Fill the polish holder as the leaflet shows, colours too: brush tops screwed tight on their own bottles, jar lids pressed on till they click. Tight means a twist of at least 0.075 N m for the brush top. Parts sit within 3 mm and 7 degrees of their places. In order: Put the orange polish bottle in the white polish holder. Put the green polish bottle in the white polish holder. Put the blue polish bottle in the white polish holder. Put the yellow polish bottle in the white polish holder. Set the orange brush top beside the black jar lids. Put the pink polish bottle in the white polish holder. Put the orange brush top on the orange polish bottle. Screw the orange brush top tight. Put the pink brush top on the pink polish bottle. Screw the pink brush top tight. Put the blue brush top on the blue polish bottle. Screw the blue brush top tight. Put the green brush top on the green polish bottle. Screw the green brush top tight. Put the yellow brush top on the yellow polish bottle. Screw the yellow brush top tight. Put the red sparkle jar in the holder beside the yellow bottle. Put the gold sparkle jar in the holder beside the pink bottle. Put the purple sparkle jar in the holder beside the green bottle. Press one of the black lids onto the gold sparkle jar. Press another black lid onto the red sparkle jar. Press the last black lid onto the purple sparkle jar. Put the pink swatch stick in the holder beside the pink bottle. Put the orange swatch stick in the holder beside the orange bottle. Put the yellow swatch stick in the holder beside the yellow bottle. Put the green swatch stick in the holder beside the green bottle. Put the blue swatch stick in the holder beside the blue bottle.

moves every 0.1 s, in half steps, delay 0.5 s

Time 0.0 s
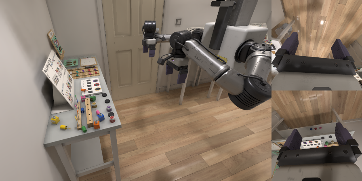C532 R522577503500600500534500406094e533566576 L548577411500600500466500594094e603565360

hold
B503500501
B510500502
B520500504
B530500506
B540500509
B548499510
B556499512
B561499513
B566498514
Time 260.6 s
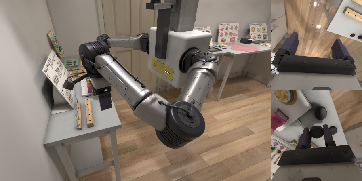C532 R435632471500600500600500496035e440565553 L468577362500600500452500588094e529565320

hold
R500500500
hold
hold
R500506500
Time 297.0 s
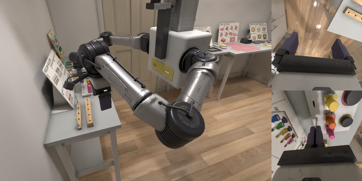C532 R400623485500600501594500534002e440562554 L468577363500600500452500588094e529565321

R500512500
R499512502
R499512502
R499512502
R498512499
R498512499
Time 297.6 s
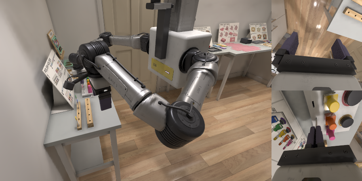C532 R400626484502600502594498534002e440563553 L468577363500600500452500588094e529565321

R500508500
hold
hold
hold
R500500500500500500516
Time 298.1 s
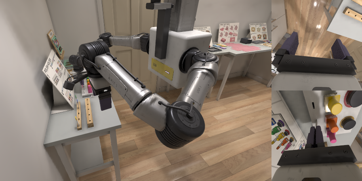C532 R400629484502600501594498534002e440564552 L468577363500600500452500588094e529565321

hold
hold
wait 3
R500498500
R500488500
R500474500
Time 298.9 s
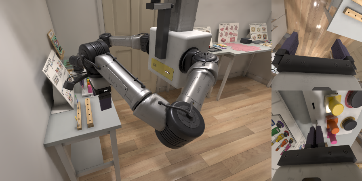C532 R400629484502600501594498534013e440564552 L468577363500600500452500588094e529565321

R502460491
R506454474500500500506
R513462443
R520476416e472492446
R525488397e466492428
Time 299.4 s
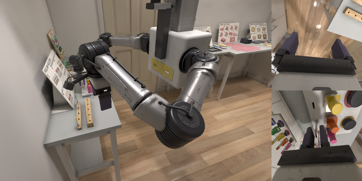C532 R400626484502600501594498534018e440564553 L468577363500600500452500588094e529565321

R528496393499502502500e467494421
R528500393e470502416
R526498395
R526500392
R528502393
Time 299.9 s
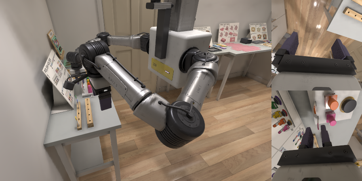C532 R404619465502600501594498534024e434561542 L468577362500600500452500588094e529565321

R528500393499500502500
R526500395e493502404
R528500393e497498399
R528500393e504502397
R526500395e510506400
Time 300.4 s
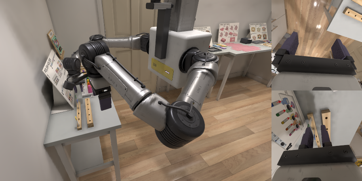C532 R411619437501600501594498533024e427562519 L468577363500600500452500588094e529565321

R526498395497502500500e515502399
R524508401e520508403
R524506414499500502500
R517514439
R509514466
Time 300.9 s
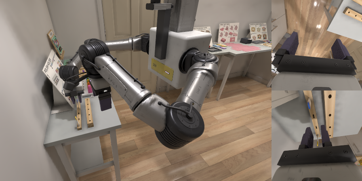C532 R417618412501600501594499533024e427563492 L468576363500600500452500588094e529565321

R502510488
hold
hold
hold
R500508500
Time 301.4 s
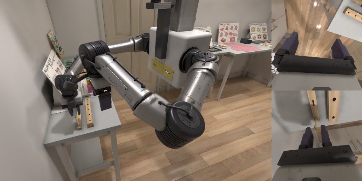C532 R422621392500600500594500533024e432565473 L468577362500600500452500588094e529565321

R500518500
R500530500500498500500
R500538500
R500534500
R500522500
R498512499
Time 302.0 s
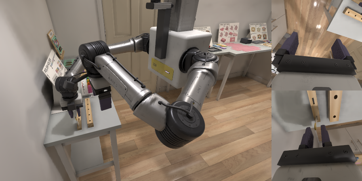C532 R422623392500600500594500533024e432566473 L468577363500600500452500588094e529565321

hold
R500500500
R502498501500500500476
hold
R500500500
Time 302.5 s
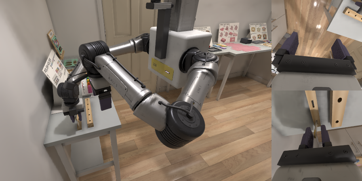C532 R422630392500600500594500534024e433571472 L468577363500600500452500588094e529565321

hold
hold
hold
hold
hold
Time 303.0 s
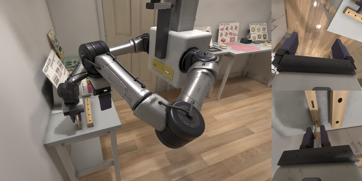C532 R422630392500600500594500534012e433570472 L468577363500600500452500588094e529565321

R500486500
R500470500
R499442502e493466505
R496420507e491454511
R494404521e487444528
R489404535e484446541
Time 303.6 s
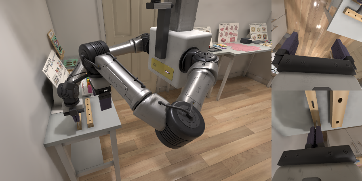C532 R422628392500600500594500534002e433570472 L468577363500600500452500588094e529565321

R485420560e482458560
R478440583e480470582
R473468599e481484596
R472490607e486490602
R473500609
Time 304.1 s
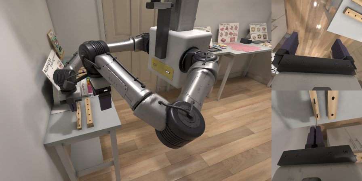C532 R420607398500600500594500534002e430558478 L468577362500600500452500588094e529565321

R473500609
R471500608
R472502607
R472502607
R472500607e519498593
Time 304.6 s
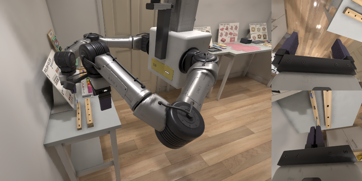C532 R414601424500600500594500534002e426554502 L468577363500600500452500588094e529566321

R471500608e525492593
R471500608
R471502608
R472500607
R472506607
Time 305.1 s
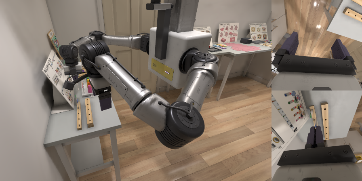C532 R408601450500600500594500534002e429555529 L468577363500600500452500588094e529565321

R472514604502498501500
R475540593
R479566576
R488582550e515516523
R493582528
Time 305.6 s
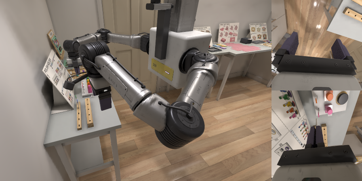C532 R400601478500600500594500534002e438556551 L468577363500600500452500588094e529566321

R495564512
R499544504
R500520500
R500506500
hold
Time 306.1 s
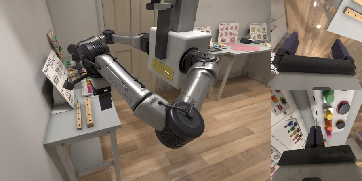C532 R396619496500600501594500535002e445560560 L468577363500600500452500588094e529565321

hold
R500502500501500498500
R498506499501500496500
R498510499
R498512499
R500512500
R500512500
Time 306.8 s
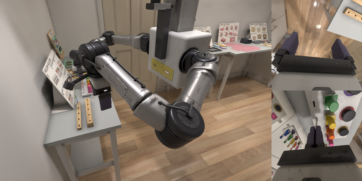C532 R396623496500600501594500535002e444562560 L468577363500600500452500588094e529565321

R500512500
R500512500
R498512499
R498512499
R498508499
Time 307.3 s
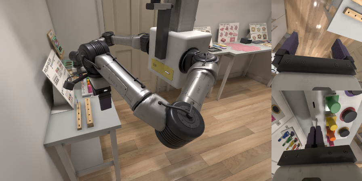C532 R396626496502600501594498535002e444563559 L468577363500600500452500588094e529565321

hold
R500500500
hold
hold
hold
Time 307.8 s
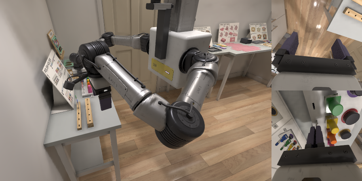C532 R396629496502600501594498535002e443564558 L468577363500600500452500588094e529565321

hold
hold
R498500499500500500516
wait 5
R502494501
R502484501
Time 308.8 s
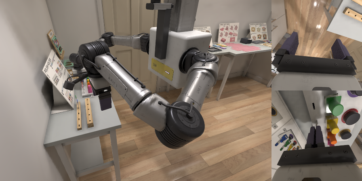C532 R395629496502600501594498535003e443564558 L468577363500600500452500588094e529565321

R500470497
R502458488
R505458465500500500506
R511468436
R514482413500502500500
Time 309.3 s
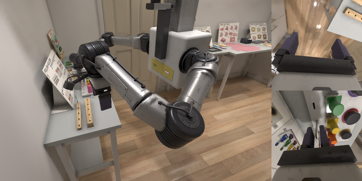C532 R396628496502600501594498535018e444563558 L468577363500600500452500588094e529565321

R516492402
R515498399e463496428
R517500400499500502500
R518498399
R518500399
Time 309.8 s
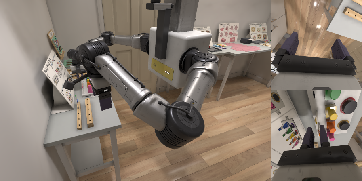C532 R397619484501600501594498534024e439562552 L468577363500600500452500588094e529565321

R516504402499500502500
R514508413499502502500
R512512435
R507514459
R504512480
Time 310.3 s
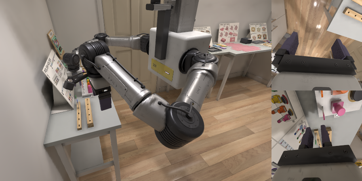C532 R402619457501600501594499534024e431562533 L468577363500600500452500588094e529566321

hold
R500502500
hold
hold
hold
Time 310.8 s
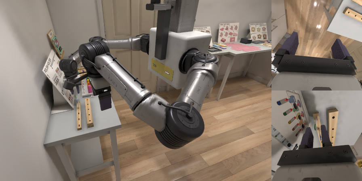C532 R404621442500600500594500533024e428565519 L468577362500600500452500588094e529566321

R500508500
R500518500
R500530500
R500538500e501510496
R500534500
R500522500
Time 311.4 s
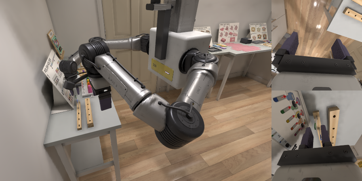C532 R404622442500600500594500533024e428565519 L468577363500600500452500588094e529566321

R500512500
hold
hold
R500500500500500500476
hold
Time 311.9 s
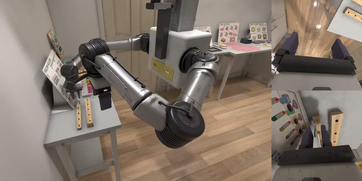C532 R404630442500600500594500533024e428568519 L468577362500600500452500588094e529565321

hold
hold
hold
hold
hold
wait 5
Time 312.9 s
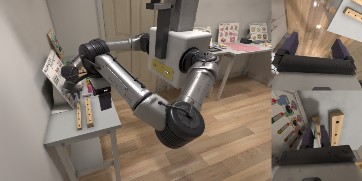C532 R404630442500600500594500533008e428568518 L468577363500600500452500588094e529565321

R500488500
R500472500
R499446502
R498424506
R496408517
R495406532
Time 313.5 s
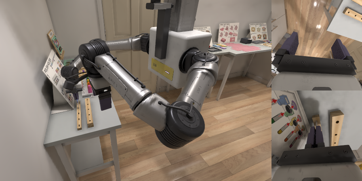C532 R404630442500600500594500533002e428568519 L468577363500600500452500588094e529565321

R490418554e509458549 Le500502500
R486436574500498500500e515466561
R482462591e522484577
R480484600e528494582
R479498604
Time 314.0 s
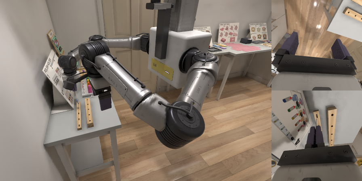C532 R403608447500600500594500533002e428560523 L468577362500600500452500588094e529565321

R479502604
R479500604
R479502604
R480508603
R480520600e538504557
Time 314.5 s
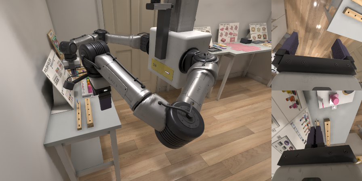C532 R399601469500600500594500534002e434555543 L468577363500600500452500588094e529566321

R482544586500498500500e533506545
R486568568
R493582543
R497580523
R497560510
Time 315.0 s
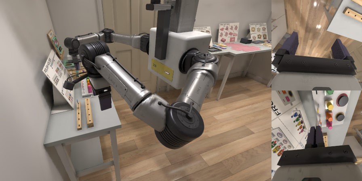C532 R394603496500600500594500534002e445557560 L468577363500600500452500588094e529566321

R499538504
R500518500
R500506500
hold
hold
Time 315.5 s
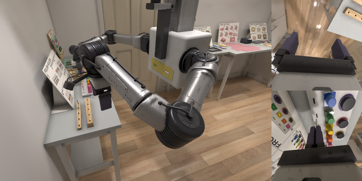C532 R392621507500600500594500535002e448561565 L468577363500600500452500588094e529566321

R500502500501500498500
R498506499
R498510499501500496500
R498512499
R500512500
R500512500
R500512500
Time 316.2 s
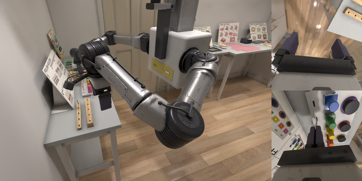C532 R392624507501600500594499535002e448562564 L468577363500600500452500588094e529566321

R500512500
R500512500
R498512499
R498508499
hold
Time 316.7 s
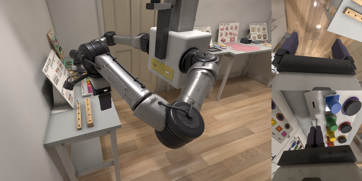C532 R391627507502600500594498535002e447563563 L468577363500600500452500588094e529566321

R500500500
hold
hold
hold
hold
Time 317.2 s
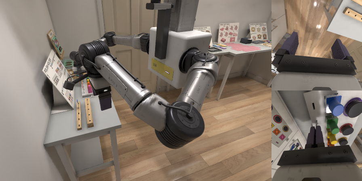C532 R391629507503600501594497535002e447564563 L468577363500600500452500588094e529566321

hold
R500500500500500500516
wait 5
R500494500
R500484500
R501470496
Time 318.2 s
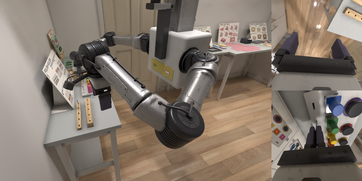C532 R391629507502600501594498535014e447564563 L468577363500600500452500588094e529566321

R502458488
R507458467500500500506
R514468436500500500500
R521480411
R523492400
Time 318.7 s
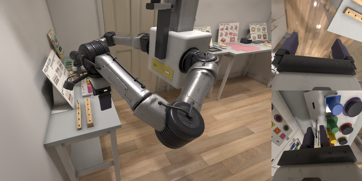C532 R392626507502600501594498535018e447563563 L468577363500600500452500588094e529566321

R524498398e464502442
R524500398499502502500e464498437
R524500398
R525500397
R524500395
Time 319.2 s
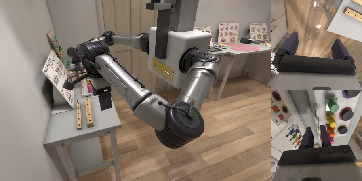C532 R395619490502600500594498534024e441562555 L468577363500600500452500588094e529566321

R522500397
R524500398500500503500
R524500398e480500417
R524504401e483498411
R521506408
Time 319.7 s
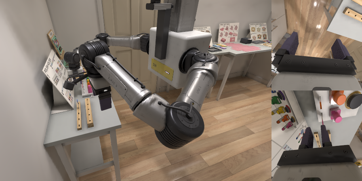C532 R401619463501600500594499533024e432563537 L468577363500600500452500588094e529566321

R518510427
R512512453
R505514478
R501508493
hold
